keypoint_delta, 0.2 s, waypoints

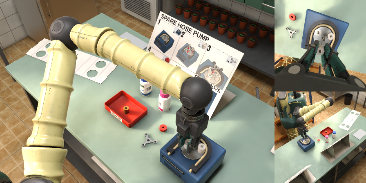R 122 787 494, 0 100 0, 70 0 -71, 20. Camera 956, -4 74 67, 100 5 0

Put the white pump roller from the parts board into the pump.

R502503499503501497497501504
